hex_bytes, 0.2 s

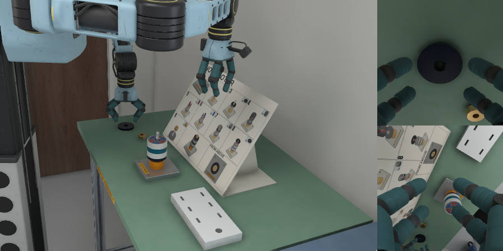R 92 377 1057, 0 100 0, -60 0 -80, 28, tips 19 -22 131, 19 22 131, -19 22 131, -19 -21 131. L -196 645 1410, -1 100 0, 100 1 10, 54, tips 19 35 118, 19 -35 118, -19 -35 118, -19 34 117. Base. Camera 677, 2 42 91, 100 -5 0

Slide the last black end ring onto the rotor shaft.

800800800800800800BFD8008008008008008008008008008008008008007F28E080080080083F800800800800800800800800800800800800800800800
